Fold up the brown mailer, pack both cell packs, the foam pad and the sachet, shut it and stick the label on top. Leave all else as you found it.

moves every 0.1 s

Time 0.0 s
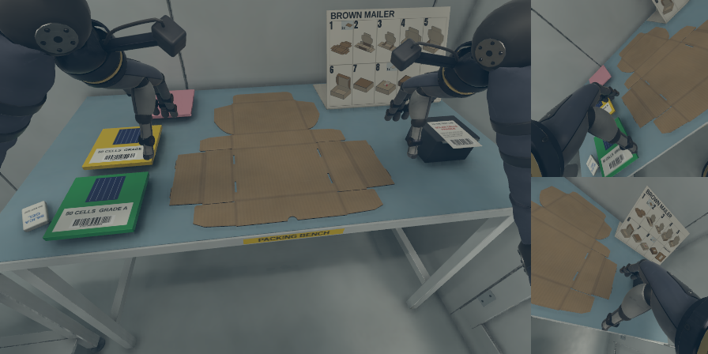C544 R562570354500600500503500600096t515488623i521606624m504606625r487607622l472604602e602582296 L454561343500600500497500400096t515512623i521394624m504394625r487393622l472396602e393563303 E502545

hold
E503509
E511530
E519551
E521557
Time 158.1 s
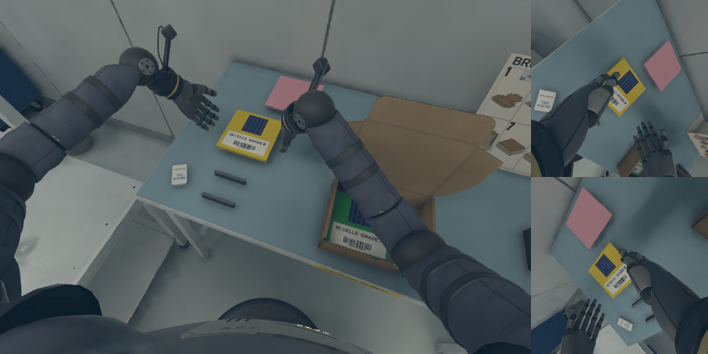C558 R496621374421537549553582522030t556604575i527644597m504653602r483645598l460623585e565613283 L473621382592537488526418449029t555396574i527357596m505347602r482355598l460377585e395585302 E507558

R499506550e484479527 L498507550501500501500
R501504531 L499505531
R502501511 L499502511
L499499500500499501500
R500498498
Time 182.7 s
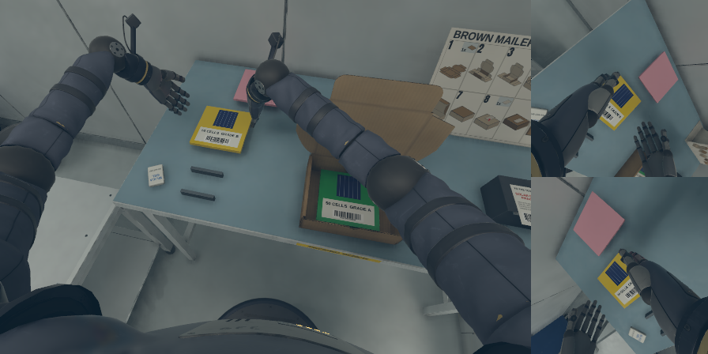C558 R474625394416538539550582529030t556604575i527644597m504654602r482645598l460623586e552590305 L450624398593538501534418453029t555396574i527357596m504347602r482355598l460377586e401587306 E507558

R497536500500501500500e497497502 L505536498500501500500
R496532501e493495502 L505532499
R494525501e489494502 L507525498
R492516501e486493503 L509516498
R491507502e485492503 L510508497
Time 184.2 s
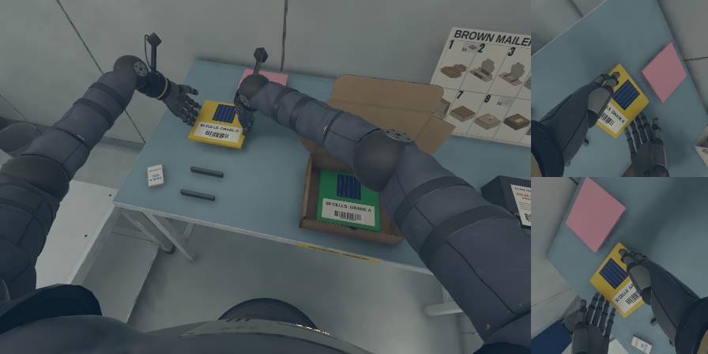C558 R467633395418540540553580527032t556604575i527644597m503658596r481649591l460623584e544579308 L458632396592540502536419453032t555396574i527357596m504342596r481351591l460377586e403590304 E507558

R494458494m502492510r502491510l500499502 L508458494m501509510r502508509
R497466483m502491511r502492509l500499502e526490506 L510467483m501509510r502511512
R499477469r502492510e535498502 L514478469m501510511r502510511
R502486456m501491510r501490511l500499501e539510496 L516488455500501497500m500511511
R503492447501498504500m501490511r501489512l500498502e537523489 L518493446m500511511r501509510
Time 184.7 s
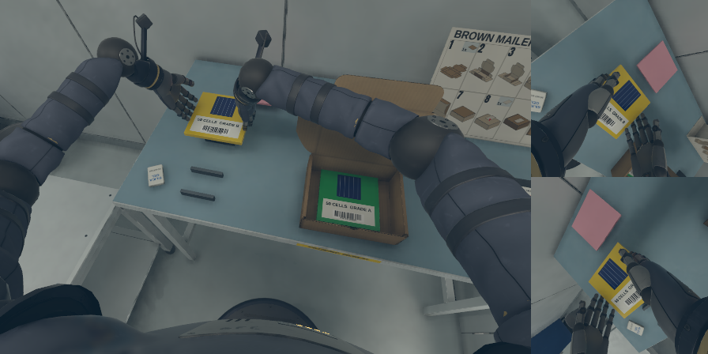C558 R470620384418541541554580527031t556604575i527644597m505657598r482648593l460622586e559576310 L460618385591541503537420453030t555396574i527357596m505344599r482353594l460377586e394588298 E507558

R503495444501497504500m501489511e532534482 L519496443r501510510
R503495445m501490511l500500499e525542476 L519497443m500509510r501510511e475499470
R505495446r501490511e519546470 L520498444499501495500e478497472
R507495448m500490511l500501498e515548465 L523500445e482498474
R513496453m500489512r501489512l500501499e516541464 L528499450m500511512r502511512
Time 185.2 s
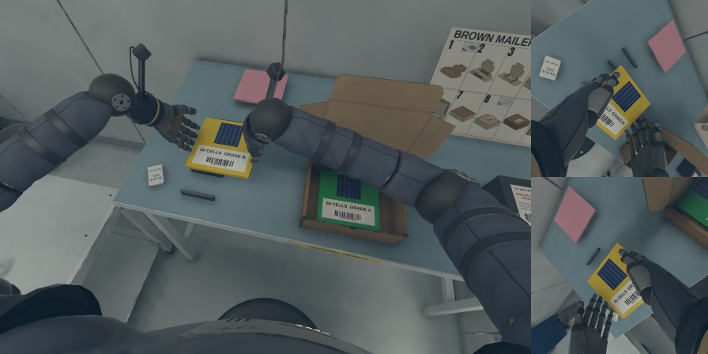C558 R477620356418542539554580527031t556604575i527644597m505655599r482647595l460622586e572596298 L467618358591542504538420453030t555396574i527357596m504345599r482353595l460377586e380587282 E507558

R520496460502498505500m500488512r501488512e518537462 L534498456r502512513
R528496470m500488513r501488513e520535458 L543498465m500512513r502513513
R535497477m500488513r501487513e520533455 L551499473m500513513
R541497484501498505500m501488513e520528452 L558498481499501495500r502513513
R546497488m501488512r502488512e526519455 L562498484m500513513
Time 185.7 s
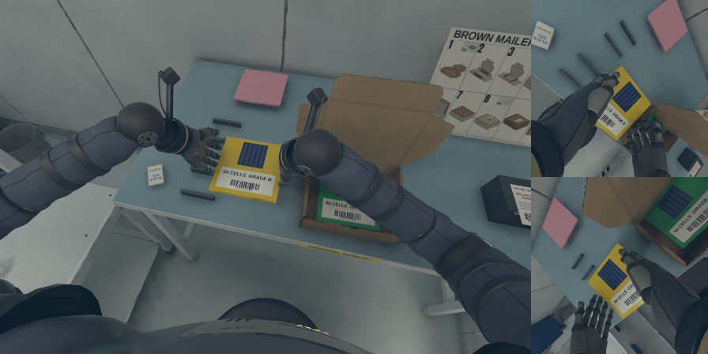C558 R496620341418542539554580527031t556604575i527644597m504655601r482646596l460622585e583612278 L485619343591542504539421454030t555396574i527357596m504346601r482354596l460377586e386594284 E507558

R548497490502498505500m501489511r502487512 L565497486
R548497490r502487512 L566498486r502513513
R548496491m500488512 L567498486
R547496490m500487512r501487513e545484464 L566498485m500513513
R547496490e544478463 L564496485
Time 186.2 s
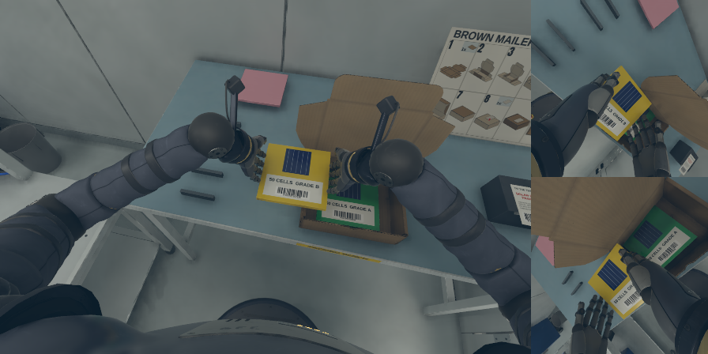C558 R525620337418542538554580528030t556604575i527644597m505654601r483646596l460622585e605608260 L514619338590543505540421454030t555396574i527357596m504346601r482354597l460377586e411606295 E507558

R546496489r501486513 L564495486
R546496489m500487512r501486513 L564496486m501514513e554510509
R546496489502497505500 L565498486500501494500r502514513e554507507
R545496490m500487513r501486513 L565498486e554505504
R541496491m500486513 L561497486m500514513e550503500
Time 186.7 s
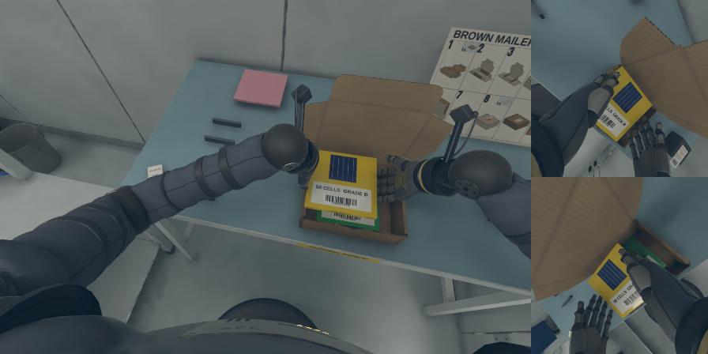C558 R554620331418543538554579528030t556604575i527644597m504654601r482645597l460622585e625591241 L543620333590543505540421454029t555396574i527357596m505347602r482355597l460377586e438609301 E507558

R522496494 L542496489
R502497498m500486513
R489497500m500486513r502486514
Rm500486514
L509496496499502494500
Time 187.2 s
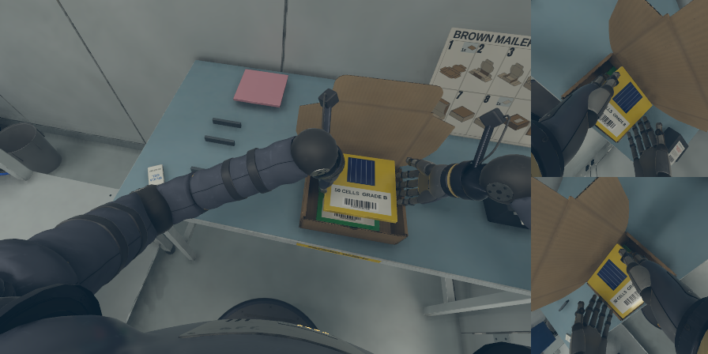C558 R562620330418543538554579528030t556604575i527644597m504653601r482645597l460622585e630584235 L551620331590543506540421454029t555396574i527357596m505347602r482355598l460377586e446609301 E507558

hold
Rr502487513 Lm500513513
Rm501486513
Rr502486513
Rr502485514
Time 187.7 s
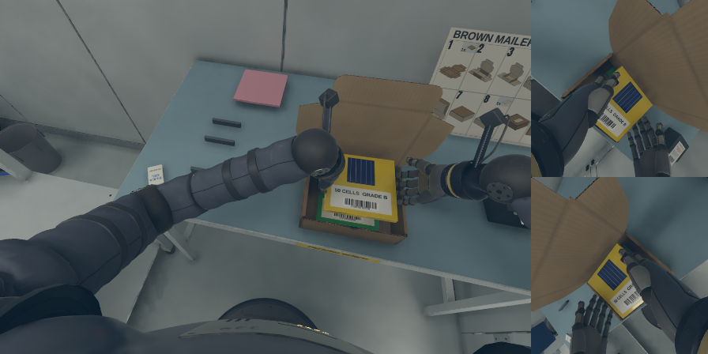C558 R562620330418543538554579528030t556604575i527644597m505653602r483645597l460622585e630584236 L551620331590543506541421454029t555396574i527357596m504346602r482355597l460377586e446609301 E507558

Rm500486513r501485513 Lm500513512
Rr501487512
R489498500 L509496496
R488507503 L508505498
R486517505 L506515501m500513513
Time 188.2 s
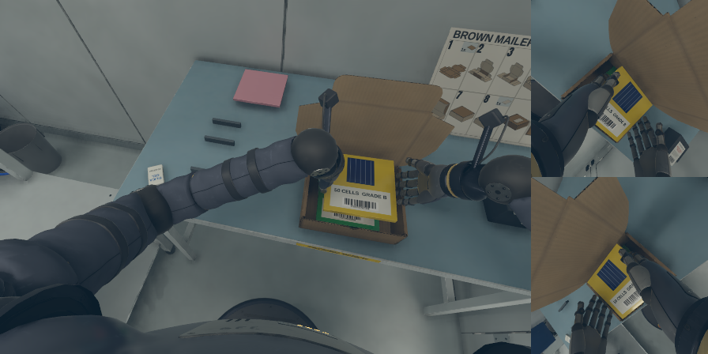C558 R562621330418543538554579528030t556604575i527644597m505653602r483645598l460622585e629585236 L551621332590543506541421454029t555396574i527357596m504347602r482355597l460377586e446610301 E507558

R487525504 L506524500
R488529503 L508528499
R489531501502498506500m499487512 L509529497e495511488
R489530500r501487511 L508528496499501494500m500513512e496509489
R490523500 L509521496e498508490
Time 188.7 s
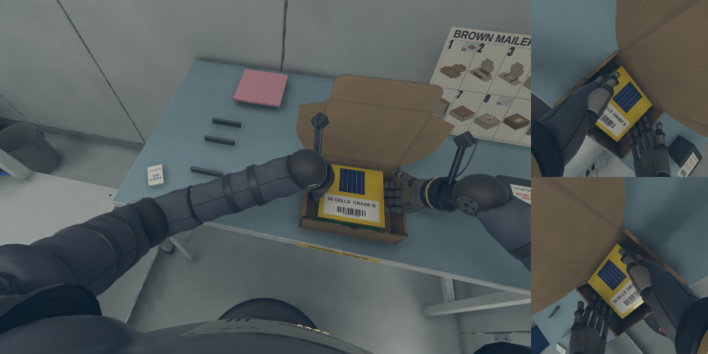C558 R562637332417542537553579529030t556604575i527644597m504653602r482644598l460622585e625592235 L550637333590543506541421454029t555396574i527357596m504346602r482355597l460377586e442614296 E507558

R489515499 L509514496m500513512e500506492
R490509500500499501500m500488512 L509508496501502498500
R490507500499498495500 L508505496502502504500
R491505500499498491500m501488511 L507505496502502509500
R493505500499499489500r502491509 L506505497502501511500
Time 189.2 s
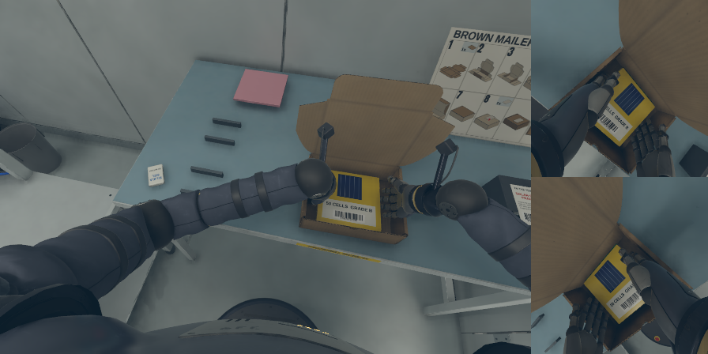C558 R561645331422551535561574528028t556604575i527644597m504650606r482640602l460622585e622596237 L551644333585552506548427452027t555396574i527357596m504351607r483360602l460377586e446613296 E507558

R495502501499500492500m501490509 L505503498501501507500m500509508r502509508
Rm501492507r502496505 Lm500506506r502509507
Rm501494505r501497503 Lr502507505
Rm501495504r501498502 Lm500505504r501505504
Rm501496504r501499501 Lm500503502r501504503
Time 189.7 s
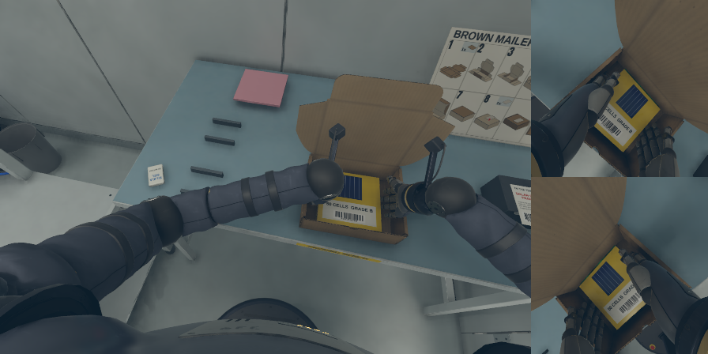C558 R561646331427558535567569526027t556604575i527644597m504647609r482638604l460622585e620598239 L551645333581559506554431451025t555396574i527357596m504355610r483364606l460377586e450612297 E507558

R497498500501499500500m501496503r501500500 L503499499500500499500m500501501r501502502
R497499500500499499500m501497502r501500499 L503499498501500500500r501501501
R497500500500499498500m501498501r501501499 L503500499501501501500m500501500r501501500
R497500500500499498500m501501499r501501499 L502500500500501502500m500499499r501500500
R498500500500500497500m501502498r501502498 L501500500500500503500m500498498r501498498
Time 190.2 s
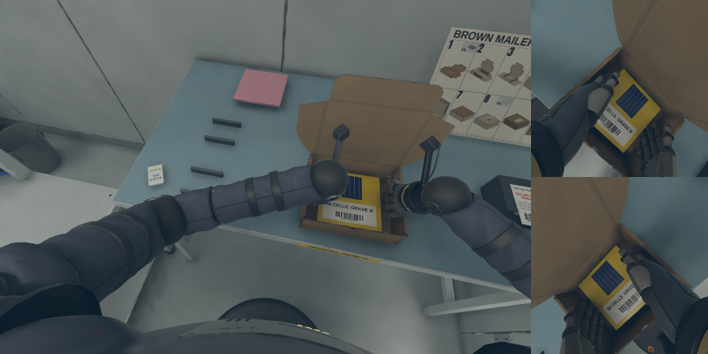C558 R560646331428561534569567527027t556604575i527644597m505649607r483640602l460622585e620599240 L552646332579561507556433451026t555396574i527357596m504353608r484362604l460377586e451612298 E507558

R499500500500500497500m501503498r499504496 L501501499501500503500m500497497r500497497
Rm500503497r499504496 Lm500495494r499494494
Rm499503497r499503497
Rm499502497 L499500501m500497497
Lr499499499
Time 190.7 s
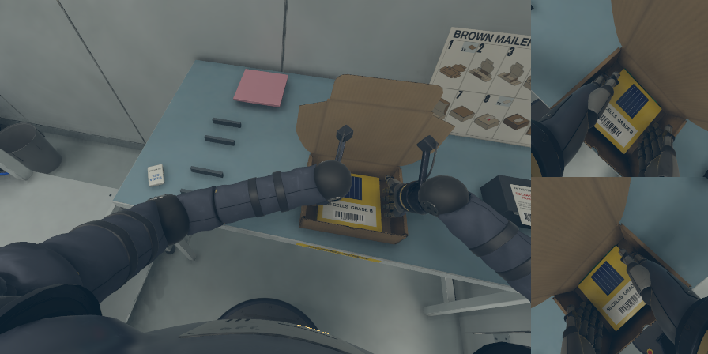C558 R560646331429562534571566527030t556604575i527644597m504653602r483645598l460622585e619600241 L552646332578563507557435450029t555396574i527357596m504347602r483356598l460377586e452612298 E507558

hold
hold
L499499499
R500499499
L500499499
R499499499
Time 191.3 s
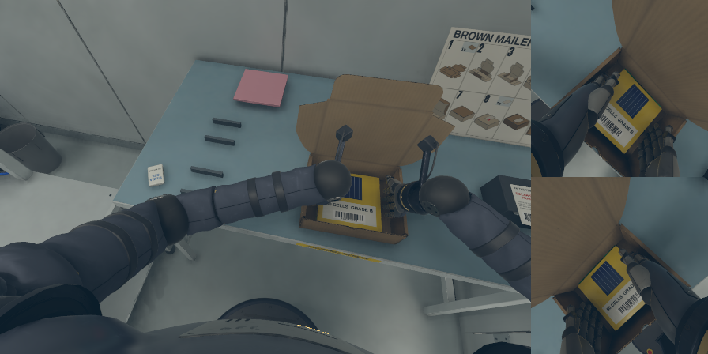C558 R560646331429562534571566527030t556604575i527644597m504653602r483645598l460622585e619599240 L552646332578563507557435450029t555396574i527357596m504347602r482355598l460377586e452612298 E507558

hold
hold
R499490500 L500490500e500495506
R498479500 L502479500
R496471501 L504472499500500499500
R495469500500500502500 L504469498499500498500
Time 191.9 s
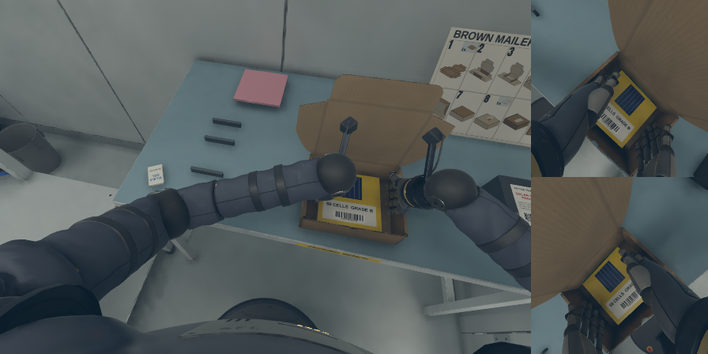C558 R559639331430562534571566526030t556604575i527644597m504653602r483645598l460622585e620598242 L553639332578562507557435450029t555396574i527357596m504347602r482355598l460377586e453610300 E507558

R500467498501500505500e511485500 L499468499499500495500
R507466496502500507500 L494467500498500493500
R511466495502500508500 L490468499498500492500e486497505
R511468495501499508500 L489470500499500492500e486497505
R506479497 L493481500499501495500
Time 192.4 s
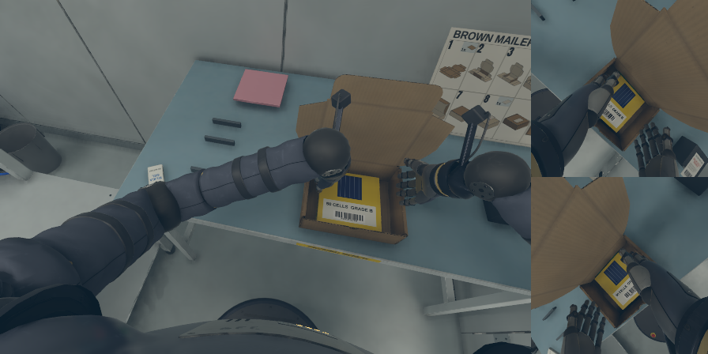C558 R562621330423553535563573528030t556604575i527644597m504653602r483645598l460622585e627588239 L550621332585553506549427452029t555396574i527357596m504347602r482355598l460377586e449608303 E507558

R502492499500500502500
hold
hold
hold
hold
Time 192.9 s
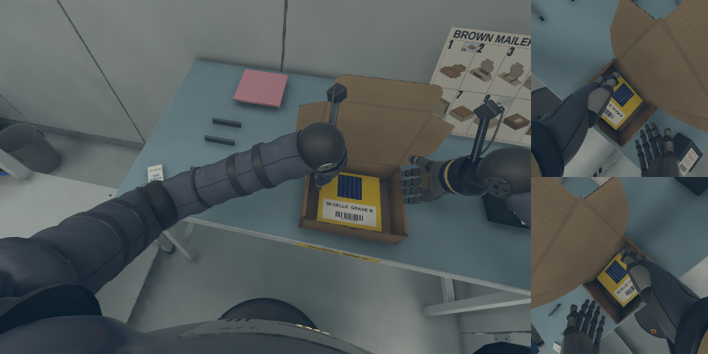C558 R562619329422551535561574528030t556604575i527644597m504653602r483645598l460622585e628586238 L549620331585552505547426452029t555396574i527357596m504347602r482355598l460377586e448608303 E507558

hold
L500499500
Re501503501 Le501503502
Re502505502 Le502506503
R500499500e502507502 Le503507503
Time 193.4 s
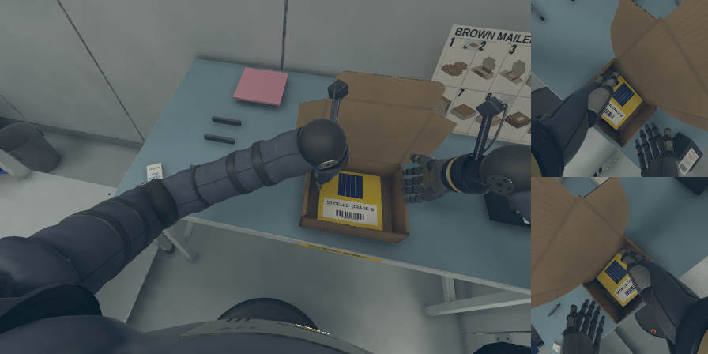C558 R562617329422552535561574528030t556604575i527644597m504653602r483645598l460622585e629585239 L549617331585552505547426452029t555396574i527357596m504347602r482355598l460377586e449607304 E507558

Re502508503 Le503507504
R500499500e502509503 Le503509505
Re502511504 Le504510505
Re502512505 Le505511506
Re502514505 L500499500e506512506
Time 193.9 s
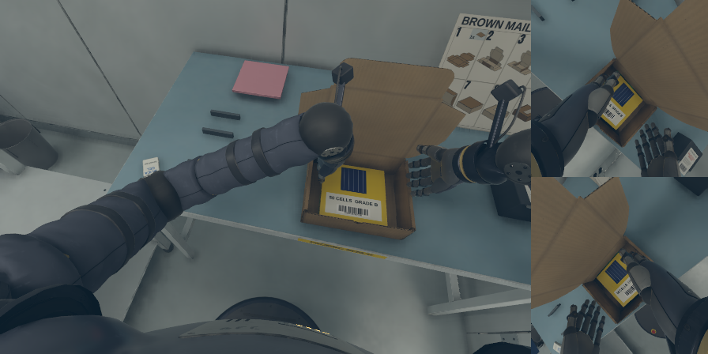C558 R562608329422552535561574528030t556604575i527644597m504653602r483645598l460622585e630582241 L549609331585552505547426452029t555396574i527357596m504347602r482355598l460377586e451603306 E507558

Re502515506 Le506512506
Re502515506 Le506512507
Re502515507 Le507512507
Re501516507 Le507512507
Re501516508 Le507511506
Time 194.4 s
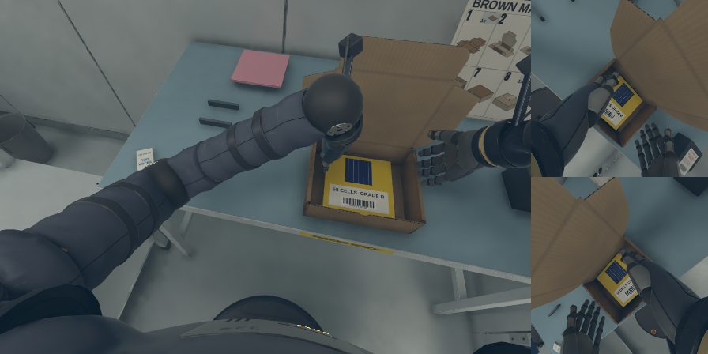C558 R563597329422552535562574528030t556604575i527644597m504653602r483645598l460622585e630579244 L549598331585552505548426452029t555396574i527357596m504347602r482355598l460377586e455599310 E507558

Re500516508 Le507511506
Re500516508 Le507510506
Re500516508 Le507510506
Re500515509 Le507510506
Re500516510 L500500500e507510506
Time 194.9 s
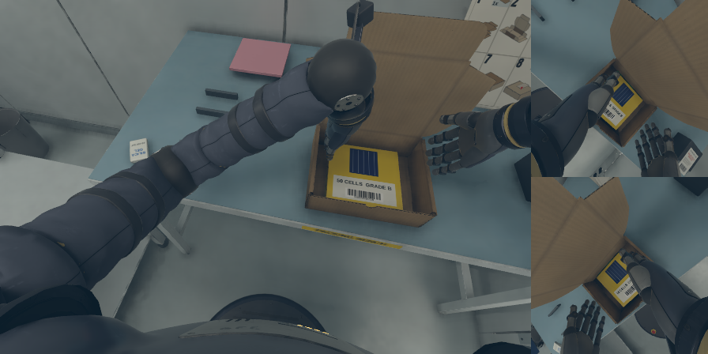C558 R562587329422552535561574528030t556604575i527644597m504653602r483645598l460622585e631577249 L549587331585552505547426452029t555396574i527357596m504347602r482355598l460377586e459593313 E507558

Re500516510 Le508510506
Re499517511 Le508510506
Re499516511 Le507509505
R499501500e499513509 Le506507504
Re499509506 L500500500e504505503
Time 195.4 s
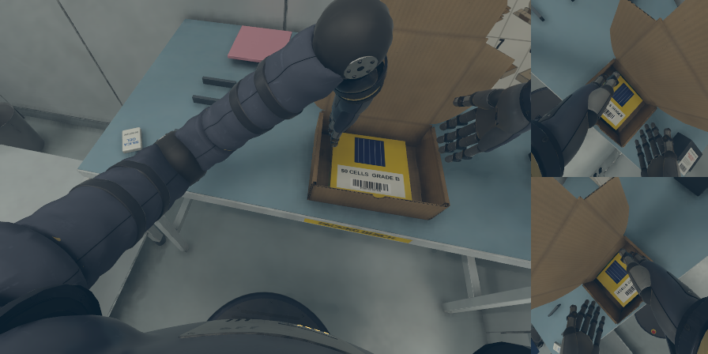C558 R562577329422552535561574528030t556604575i527644597m504653602r483645598l460622585e630575254 L549577332585552505547426452029t555396574i527357596m504347602r482355598l460377586e462588315 E507558

Re500507504 Le503504502
hold
Re500504502 L500501500e501502501
hold
hold
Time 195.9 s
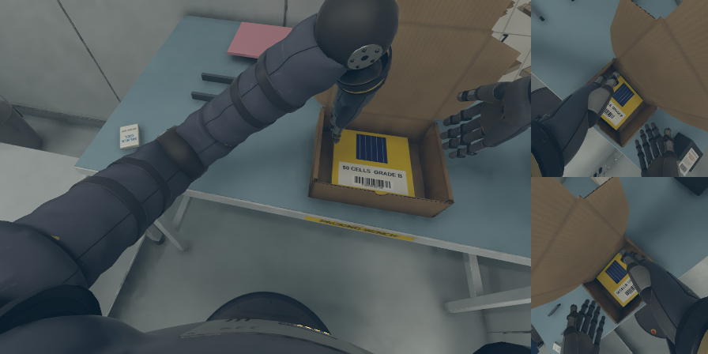C558 R562574329422552535561574528030t556604575i527644597m504653602r483645598l460622585e630575256 L549575331585552505547426452029t555396574i527357596m504347602r482355598l460377586e464587316 E507558

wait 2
Li500500501
Lt511508504i499504506m500502502
R500500500 Lt523533520i497516516m500513511r501505506l501501501
Lt514562538i496525521m500529519r503514512l504505506
Lt479584544i496531520m500533518r504530520l508511512
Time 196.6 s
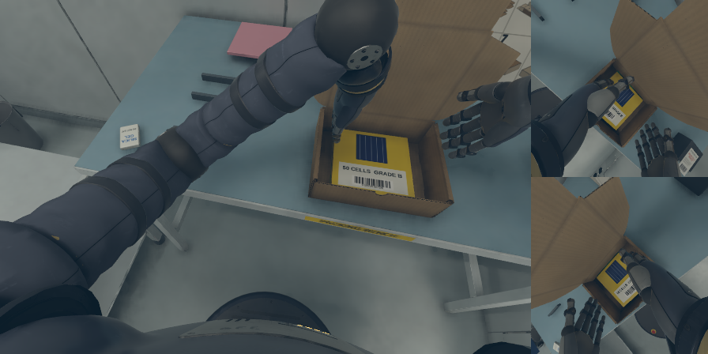C558 R562575329422552535561574528030t556604575i527644597m504653602r483645598l460622585e630575256 L549575331585552505547426452045t577427594i524372612m504362614r483362604l461379588e464587316 E507558

Lt441584529i497522512m500528511r504523515l509512512
Lt450555511m500518504r502516508l507512510
Lt468528498m500510501r501511504
Lt488510497l502504503
hold
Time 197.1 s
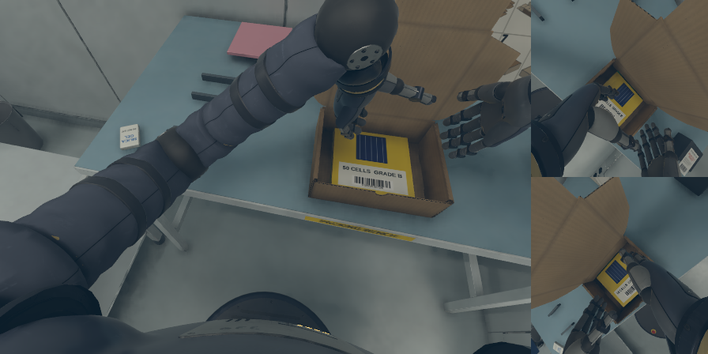C558 R562575329422552535561574528030t556604575i527644597m504653602r483645598l460622585e630575256 L549575331585552505547426452096t518511623i521393624m505393625r487391621l471395602e464587316 E507558

hold
R509500493500493497500 L480503504506502504500t499489501i500511501m499507500r500507500l501505503e474490512
R519499486501485494500 L460507508511505509500t499482502i500517502m499513501r500513500l501509505e448478521
R522498483501482492500 L449509510513507512500t499484501i500514501m500513500r500513500l500509504e434468522
R521499483500482492500 L449510509513507512500t500488500i500512500m500512500r500513500l500510504e435466515
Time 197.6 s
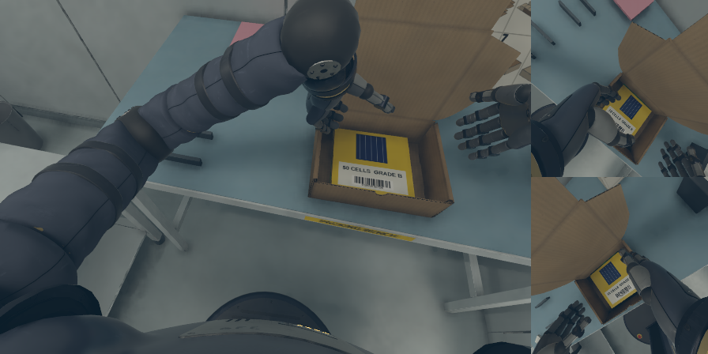C558 R569574324421557522561569539030t556604575i527644597m504653602r483645598l460622585e633570248 L536578334580560507551438440075t515497625i521409626m504405625r487405621l472404606e446579323 E507558

R522500483500483493500 L450510509513507512500t500489500i500511500m500512500r500513500l500508503e442476505
R522500483500483493500 L451509509512507513500t500488500i500511500m500512500r500513500l500512502e449486498
R522499483500482492500 L451509509513507513500t500489500i500512500m500512500r500512500l500515501e451491493
R522499483501482492500 L451509509513507512500t500492500i500505500m500512500r500510500
R522499483501482492500 L452509511513507512500t500498500i500505500m500505500r500505500l500503500
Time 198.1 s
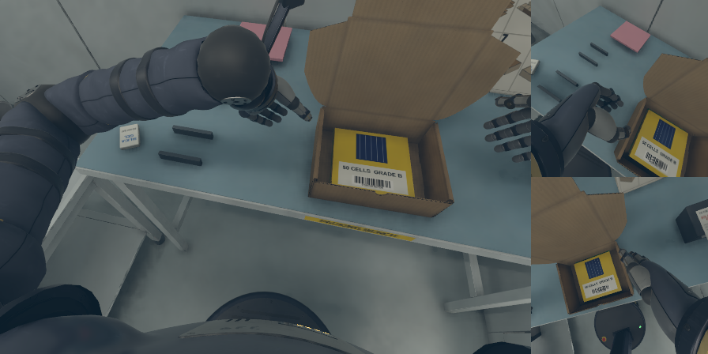C558 R581574314426567498554561558030t556604575i527644597m504653602r483645598l460622585e637560235 L509583339566573514553467422041t515481625i521426626m504424625r487424621l472423609e417571321 E507558

R522499482500482492500 L455510512513507512500t500498500m500504500r500503500l500503500
R522499482500483493500 L463509516513506512500t500495499i500505499
R522499483500483493500 L471508520513506512500t500498500i500501500l500502500
R522500483500482492500 L481506525513507512500i500499500e481491490
R520500484500483493500 L489505528513507512500e489497494
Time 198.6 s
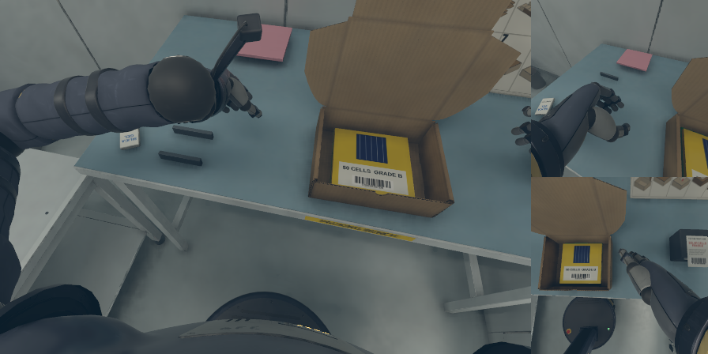C558 R593574304440577477540554574030t556604575i527644597m504653602r483645598l460622585e636564231 L490588349551582526547498411034t515478624i521429625m504428625r487427621l472425609e399568313 E507558

R512500490500489496500e499503498 L494504532513506512500t500501500
R504500496e501495496 L497505534513506512500
Re501495498 L498504535513506512500
L498505534513506512500
L499504534514507511500
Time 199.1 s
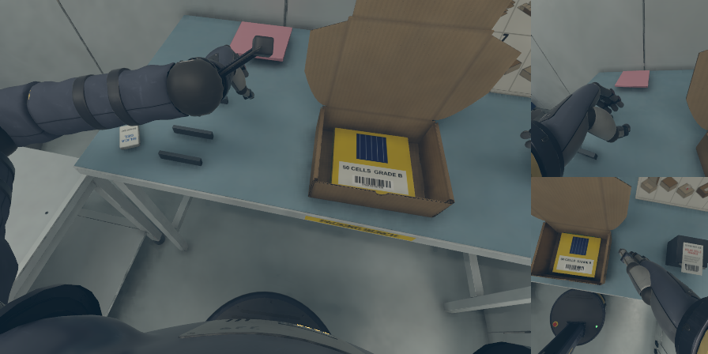C558 R596574301445579471535552578030t556604575i527644597m504653602r483645598l460622585e636564230 L488591367536584540533529410035t515479624i521428625m504428625r487427621l472425610e399567313 E507558

L499504535514507511500
L498505535513507511500
L498505534513507511500e503498502
L498505534514506511500e504498503
R500500500 L499503534514506511500
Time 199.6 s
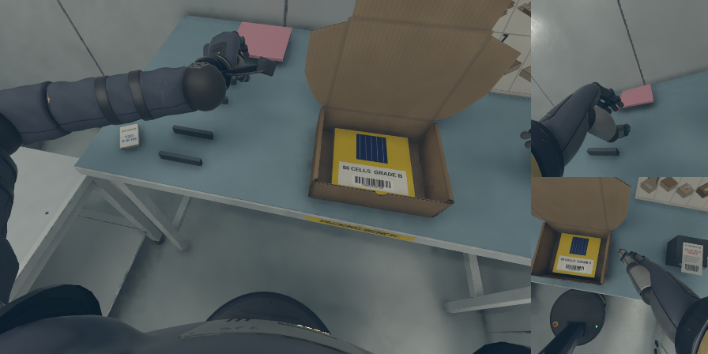C558 R596574301445579471535552578030t556604575i527644597m504653602r483645598l460622585e636564230 L486593387525579556512555417035t515479624i521428625m504428625r487427621l472425610e400567314 E507558

L499504534513507512500
L499504535513507512500
L498505535514507511500e508502504
L498505531513506510500
L499503519508504506500
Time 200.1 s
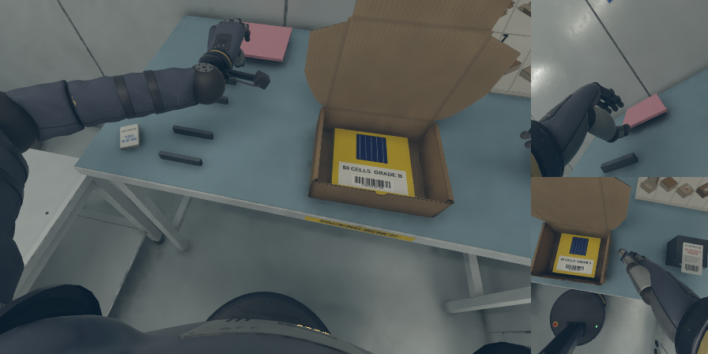C558 R596574301445579471535552578030t556604575i527644597m504653602r483645598l460622585e636564230 L484595405516568571488573433035t515479624i521428625m504428625r487427621l472425610e403568316 E507558

hold
hold
L500500500
hold
L501502502
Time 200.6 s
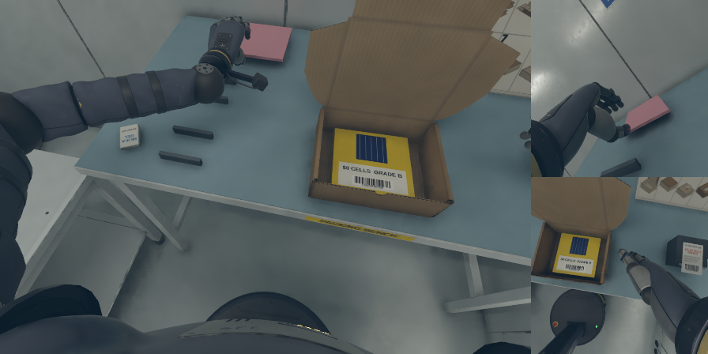C558 R596574301445579471535553578030t556604575i527644597m504653602r483645598l460622585e636564230 L484596407516567573486574435035t515479624i521428625m504428625r487427621l472425610e404569316 E507558

L503509508
L504519515
L504525519
L504525519
L504525519e520511505
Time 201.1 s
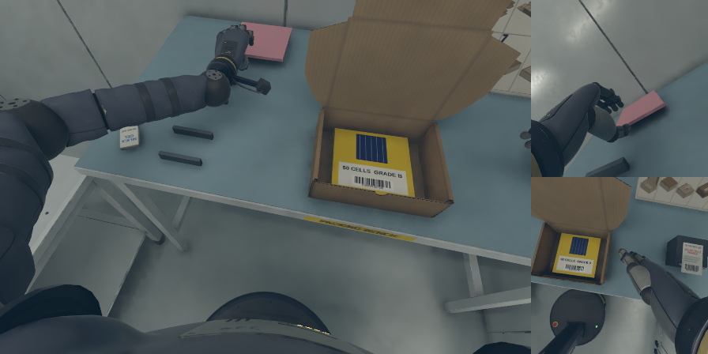C558 R596574301445579471535552578030t556604575i527644597m504653602r483645598l460622585e636564230 L486605415516567573486574435035t515479624i521428625m504428625r487427621l472425610e411574317 E507558

L504524519e521510505
L505522519e522510504
L505518519
L504511518
L504504517
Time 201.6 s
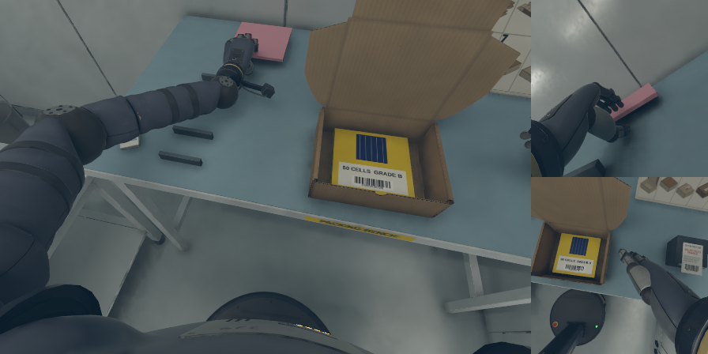C558 R596574301445579471535552578030t556604575i527644597m504653602r483645598l460622585e636564230 L489616425516567573486574435035t515478624i521428625m504428625r487427621l472425610e422579320 E507558

L504500517
L504499518
L503499518
L503499516
L502500509
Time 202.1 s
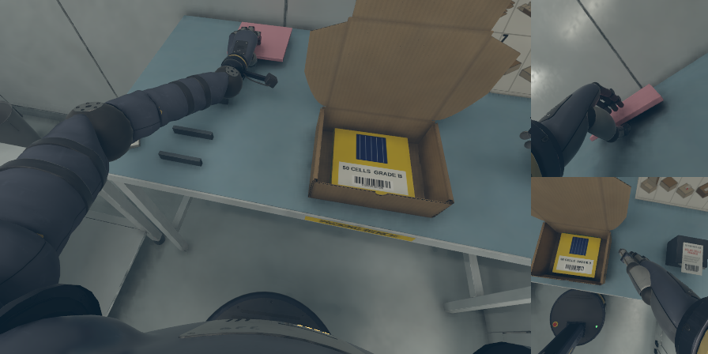C558 R596575301445579471535552578030t556604575i527644597m504653602r483645598l460622585e636564230 L491616434516567573486574435035t515478624i521428625m504428625r487427621l472425610e433579322 E507558

L501500503
hold
hold
Lt500495500i500505500m500505500r500505500l500504500
hold
